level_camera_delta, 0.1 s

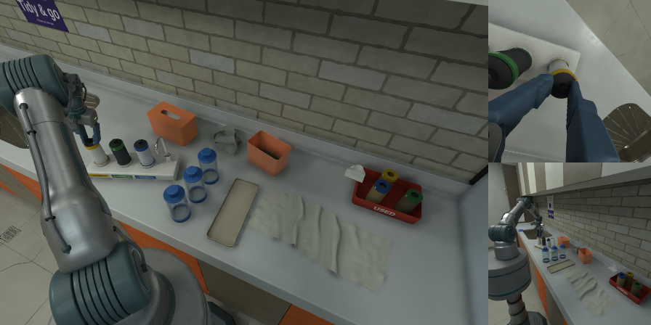R -615 724 732, -19 98 1, -98 -19 4, 28. Base. Camera 901, 1 76 65, 100 -1 0

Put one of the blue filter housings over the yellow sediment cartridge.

R498497501500500500499 B500500500
